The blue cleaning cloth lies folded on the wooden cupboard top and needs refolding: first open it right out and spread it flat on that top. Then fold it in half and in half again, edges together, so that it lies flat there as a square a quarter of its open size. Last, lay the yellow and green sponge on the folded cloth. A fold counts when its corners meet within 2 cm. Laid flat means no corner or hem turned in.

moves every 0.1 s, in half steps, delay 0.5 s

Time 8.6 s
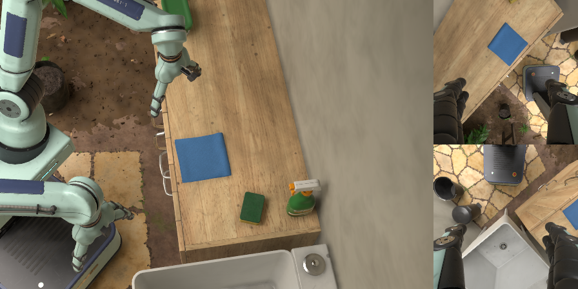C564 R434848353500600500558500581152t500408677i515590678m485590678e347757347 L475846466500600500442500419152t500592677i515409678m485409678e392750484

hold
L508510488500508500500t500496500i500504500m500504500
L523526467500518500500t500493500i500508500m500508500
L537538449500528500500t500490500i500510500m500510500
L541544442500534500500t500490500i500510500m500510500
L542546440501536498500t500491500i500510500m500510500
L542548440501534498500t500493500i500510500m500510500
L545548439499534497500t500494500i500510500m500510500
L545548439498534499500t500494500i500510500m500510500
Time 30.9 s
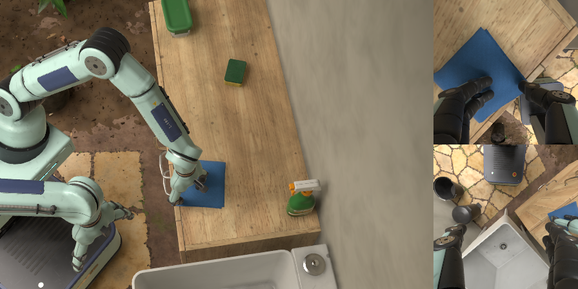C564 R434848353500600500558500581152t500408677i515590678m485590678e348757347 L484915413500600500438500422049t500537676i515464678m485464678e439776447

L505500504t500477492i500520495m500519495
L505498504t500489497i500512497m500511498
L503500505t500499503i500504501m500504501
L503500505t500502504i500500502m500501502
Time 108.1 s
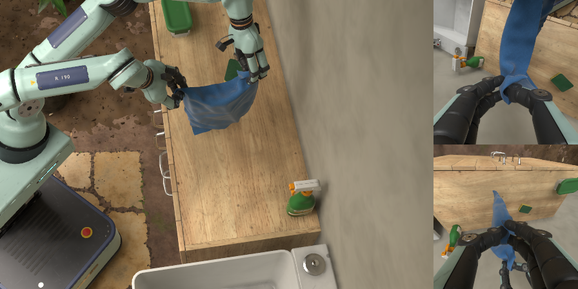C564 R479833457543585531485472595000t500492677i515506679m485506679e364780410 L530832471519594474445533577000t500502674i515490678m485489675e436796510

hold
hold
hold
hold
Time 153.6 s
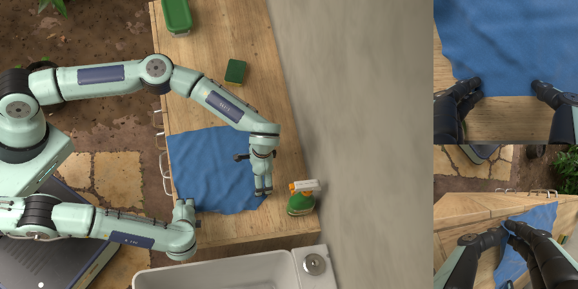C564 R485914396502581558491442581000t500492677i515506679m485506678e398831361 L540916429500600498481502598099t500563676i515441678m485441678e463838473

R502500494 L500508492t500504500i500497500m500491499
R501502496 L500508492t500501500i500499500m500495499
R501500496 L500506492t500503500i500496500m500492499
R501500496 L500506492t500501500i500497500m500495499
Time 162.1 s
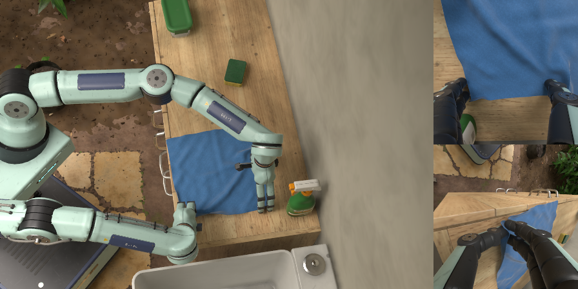C564 R486914393502581558491442581000t500492677i515506679m485506678e399835360 L542916423500600500480500598152t500590677i515411678m485411678e464839464

R501492503t500501496i500501497m500502497e499504497
R502492501t500488499i500513499m500513499
Rt500486501i500514501m500515501
Rt500487502i500513502m500513502
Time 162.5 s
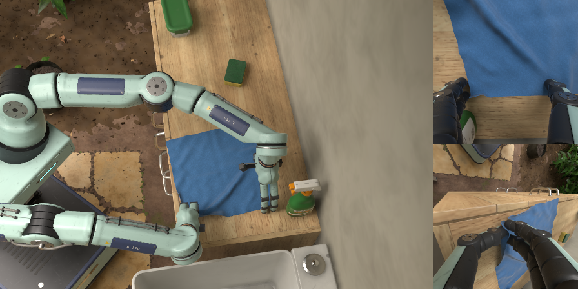C564 R488914393503581558491442581000t500492677i515506679m485506678e399846359 L545916423499600500480500598152t500590677i515411678m485411678e464841458

Rt500495501i500505501m500506501 L503504499
Rm500501500 L503486499t500497501
R500500500498500499500e504488501 L502464501i500502500m500502500
R500500500485500500500e502456515 L500450506496504499500t500497499i500505500m500506500e500480519
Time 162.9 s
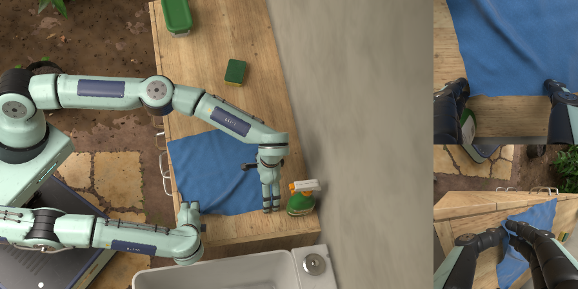C564 R488913393503581558491442581004t500486675i515513677m485512677e399847359 L546916423500600500480500598152t500590677i515411678m485411678e464841457

R499500497473498498500 L500446515t500494499i500508500m500509500e497476522
R499502496468498496500 L499458529t500492499i500509500m500510500
R500502492465498497500 L501464538500502500500t500491500i500510500m500510500
R499502491465498497500 L497476543t500492500i500510500m500510500
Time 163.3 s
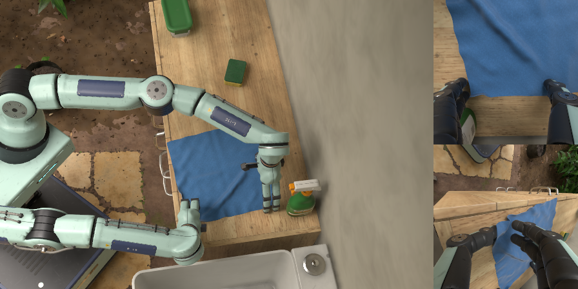C564 R489913392502581558491442581021t500478677i515521678m485521678e399846359 L546914423500600499480501598152t500587678i515411678m485412678e464839458

R499502496467498498500 L497482549t500494500i500510500m500510500
R499502496468498496500 L497486549499502502500t500495500i500511500m500510500
R500502494468498496500 L496486545t500494500i500511500m500511500
R501500484467498498500 L498492527t500493500i500511500m500511500
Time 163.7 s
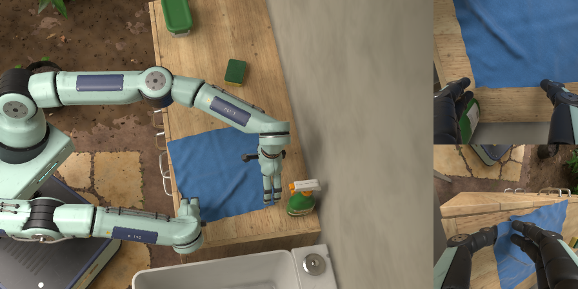C564 R489913391503590542489458590020t500478677i515521678m485521678e399835366 L546904427500600498482502598135t500580677i515422679m485423678e464834463

R503502476470496501500 Lt500492499i500511500m500511500
R504502468475496500500 L501500498t500492499i500511500m500511500
R503498465477496501500t500498500i500501500m500501500 Lt500492500i500511500m500511500
R501470475t500495500i500505500m500505500 Lt500491500i500511500m500512500
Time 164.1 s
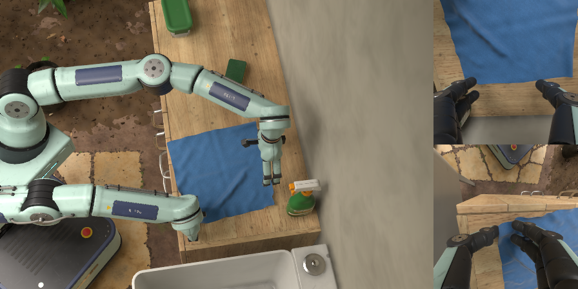C564 R488914389504598520487481597020t500478677i515521678m485521678e398830376 L546901437500600498484502599113t500571677i515435678m485436678e463830471

R500446487500498500500t500492500i500508500m500508500 Lt500491500i500511500m500512500
R498426514511500499500t500491500i500509500m500510500 Lt500491500i500511500m500512500
R491430543515500500500m500507500 Lt500491500i500505500m500505500
R488454572513500500500 Lt500490500i500506500m500505500
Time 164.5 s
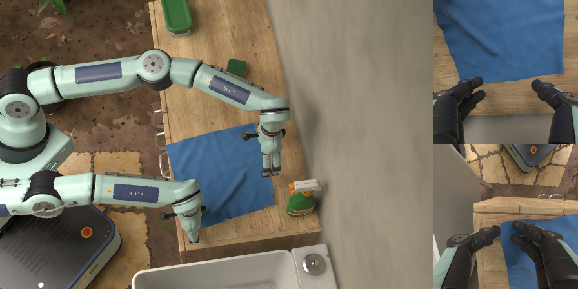C564 R489914383504600500485500599020t500478677i515521678m485521678e398835378 L546900439499600498484502599090t500561676i515448678m485449678e463830472

R484480591511500499500 Lt500489500
R481494599510500501500 Lt500489500
R483494593510500501500 Lt500493499i500507499m500506499
R487496575510500501500 Lt500499500i500501500m500501500
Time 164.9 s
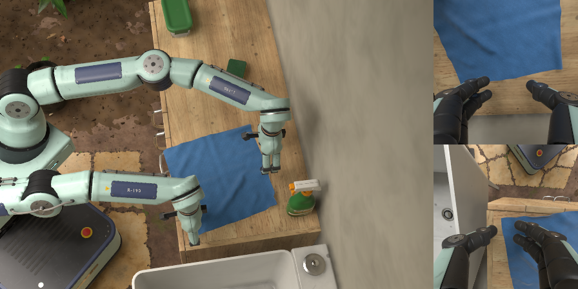C564 R489903383504600501484500599038t500469677i515529678m485529678e397827378 L546900439500600498484502599065t500550677i515461679m485463678e463830472

R490496558508500500500 Lt500499500m500499500
R494498532504500499500 Li500498500
hold
Lt500499500
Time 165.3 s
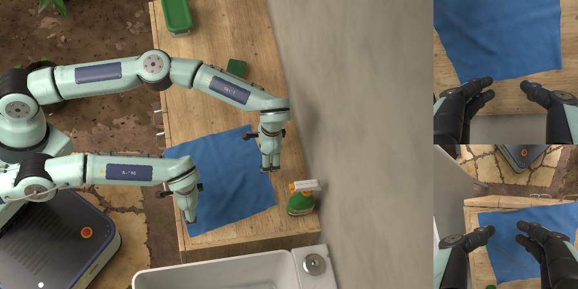C564 R486898403504599509484492598042t500467677i515531678m485532678e394821387 L546900439499600498483502599048t500537677i515466678m485467678e463830472

hold
hold
L479502506500498500500t500502500i500498500m500498500
L458504512e482496576
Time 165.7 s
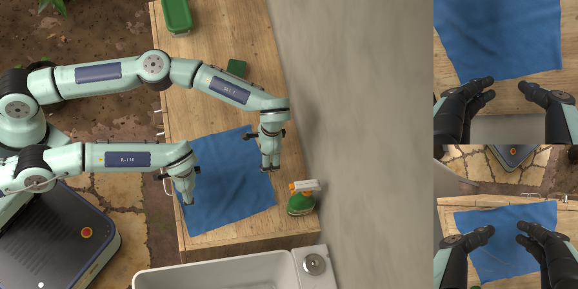C564 R484898413505599513484488598042t500467677i515531678m485532678e393820391 L546900439500600498484502599046t500536676i515467678m485467678e463830472

L443504520501496498500m500498500
L437504520500496500500
L431504518500494500500
L423506520499494502500
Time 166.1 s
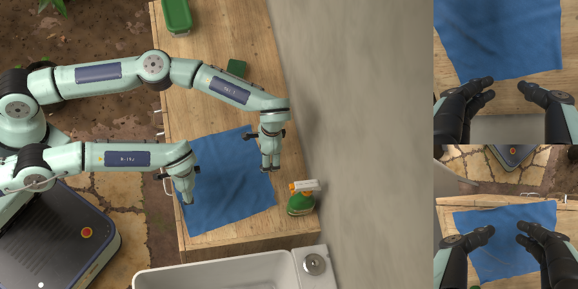C564 R484898413505599513484488598042t500467677i515531678m485532678e393820391 L545900439500600498483502599046t500535676i515466678m485467678e462830474

L415508524499494502500e461494582
L410514526499494502500e460502580
L407522527501492503500e458504575
L421534523501494503500e464514560
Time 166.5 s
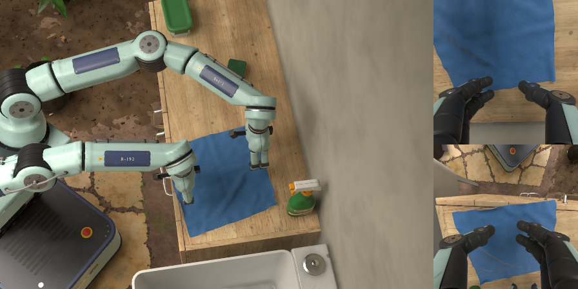C564 R484898413505599513484488598042t500467677i515531678m485532678e393820391 L533901443501600498481502598049t500537676i515465678m485465678e456827493

L449550515
R500500500 L475558507
L491548501
L497530501
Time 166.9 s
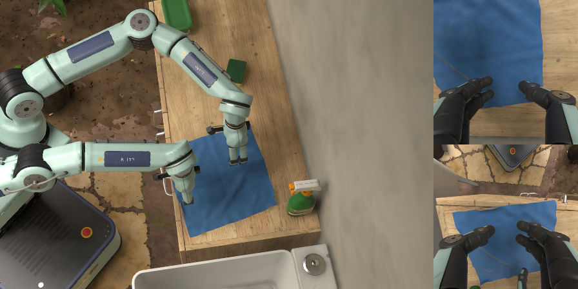C564 R484898413504599513484488598042t500467677i515531678m485532678e393820391 L515904448501600499476502597050t500537676i515465678m485465678e448826510

L500512500
L503504505500502500500
L507504517500506500500
L512504527500510500500
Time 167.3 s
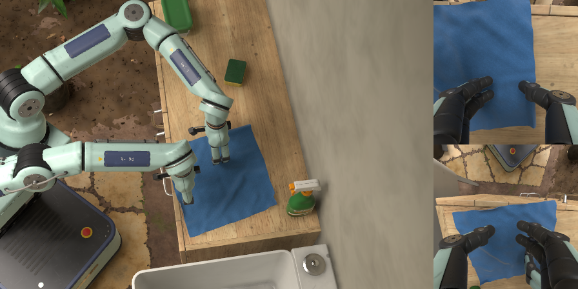C564 R484898413505599513484488598042t500467677i515531678m485532678e393820391 L506914451501600499474501597050t500537676i515465678m485465678e445832515

L515504532500512500500e492508512
L515504532500512500500e492508512
L515504532500512500500t500501501e493498508
L515504532500512500500e493498508
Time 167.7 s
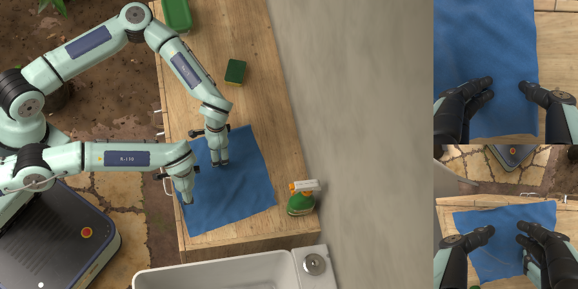C564 R484898413505599513484488598042t500467677i515531678m485532678e393820391 L506916451500600499475501597049t500537676i515465678m485465678e445832515

L514504530500510500500
L512504523500508500500
L505504512t500503501
L503490505
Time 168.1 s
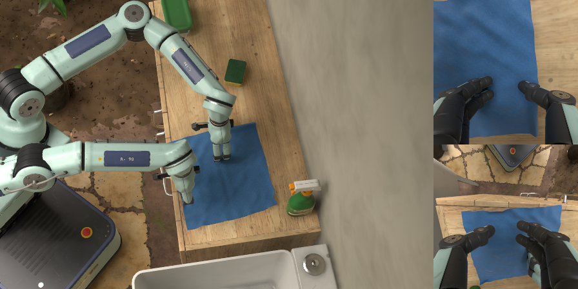C564 R484898413505599513484488598042t500467677i515531678m485532678e393820391 L509916457500600499483501599049t500536676i515464678m485464678e444832517

L504464501
L516444488t500501500
L535438469500498500500e523474461
L555454452500496500500t500499499e541488437
